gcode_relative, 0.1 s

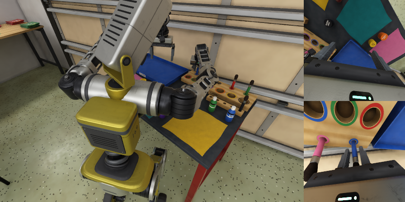R 696 -278 76, 42 -3 -91, 9 100 0, 29. L 462 -56 255, 0 0 -100, 0 100 0, 110. Base. Camera -349 -238 648, 72 22 -66, 27 -96 -3

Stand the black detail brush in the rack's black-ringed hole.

T1 G91 G1 X-6.0 Y0.6 Z11.5
